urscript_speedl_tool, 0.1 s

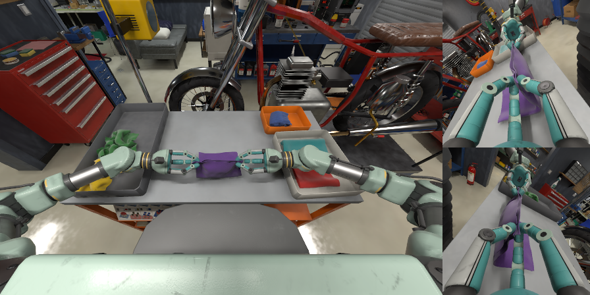R 71 480 302, -97 22 7, 7 -1 100, 0, tips 0 -9 148, 8 6 148, -1 6 146. L -98 479 299, 97 22 9, 9 1 -100, 0, tips 0 9 148, 5 -5 148, -3 -7 148. Base. Head 0 52. Camera 1488, 0 79 61, 100 0 0

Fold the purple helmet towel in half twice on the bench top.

speedl(in_tool([0.002, 0.078, 0.007, -0.23, -0.07, 0.58]), a=5) # right
rq_move(233) # right
set_thumb([0.000, 0.000, 0.000]) # right
set_index([0.000, 0.000, 0.000]) # right
set_middle([0.000, 0.000, 0.000]) # right
speedl(in_tool([-0.006, -0.073, 0.014, 0.24, -0.08, -0.58]), a=5) # left
rq_move(232) # left
set_thumb([0.000, 0.000, 0.000]) # left
set_index([0.000, 0.000, 0.000]) # left
set_middle([0.000, 0.000, 0.000]) # left
set_base([0.000, 0.000, 0.00])
set_head([0.00, 0.00])
